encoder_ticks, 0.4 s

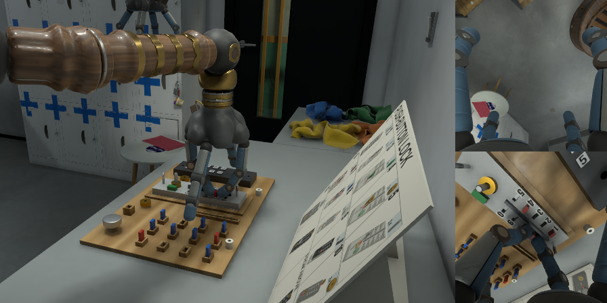R joints 20 75 -87 76 75 -89 70, 774 -32 47, 0 0 -100, 97 -25 0, 5, tips 0 -11 179, 135 0 165, 0 14 179, -136 0 166. L joints -20 97 80 118 -101 -95 -10, 489 543 284, 0 0 -100, 0 -100 0, 195, tips 0 110 179, 110 0 179, 0 -110 179, -110 0 179. Torso joints 305. Camera 839 -767 402, -5 94 -34, 100 7 3
2274,2906,1055,2909,2901,1036,2842,5,0,-11,179,135,0,165,0,14,179,-136,0,166,1825,3152,2961,3392,903,965,1938,195,0,110,179,110,0,179,0,-110,179,-110,0,179,305

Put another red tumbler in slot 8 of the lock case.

2277,2910,1059,2915,2903,1030,2844,7,0,-12,179,136,0,165,0,14,179,-135,0,166,1825,3152,2961,3392,903,965,1938,195,0,110,179,110,0,179,0,-110,179,-110,0,179,305
